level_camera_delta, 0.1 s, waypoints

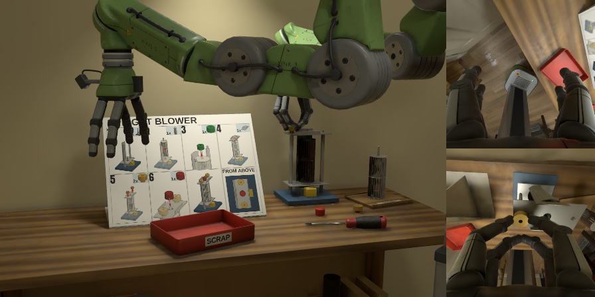R 208 219 1591, 5 99 -14, 94 0 33, 19, tips 19 -17 146, 18 18 146, -18 6 143, -18 -4 142. L -202 185 1074, 0 100 0, 30 0 96, 126, tips 18 74 147, 18 -74 147, -18 -74 147, -18 74 147. Base. Camera 1298, 0 18 98, 100 0 0

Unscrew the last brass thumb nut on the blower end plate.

R503500501500477499486t500528486i500461477m500474483r500526483 L500500500 B500500500
